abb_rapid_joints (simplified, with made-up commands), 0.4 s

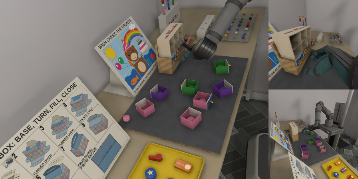R joints 11 49 46 100 86 -84 12, 558 54 104, 68 -13 -72, -18 -98 0, 36, tips 13 15 105, 18 64 106, 3 64 105. Torso joints 529. Base. Camera 311 948 677, 41 -68 -61, -91 -38 -19
MoveAbsJ [10.8,49.0,46.4,99.7,86.2,-83.8,11.6], v10, fine, tool0;
g_MoveTo 36.0;
Set_thumb [13.0,15.1,104.5];
Set_index [17.6,63.7,105.6];
Set_middle [3.1,63.7,105.2];
Set_torso [529.4];
Set_base [0.0,0.0,0.0];

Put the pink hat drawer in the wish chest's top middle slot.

MoveAbsJ [11.4,42.1,50.7,112.3,82.3,-77.4,10.4], v150, fine, tool0;
g_MoveTo 45.4;
Set_thumb [12.9,10.6,104.5];
Set_index [17.6,68.9,105.6];
Set_middle [3.1,69.1,105.2];
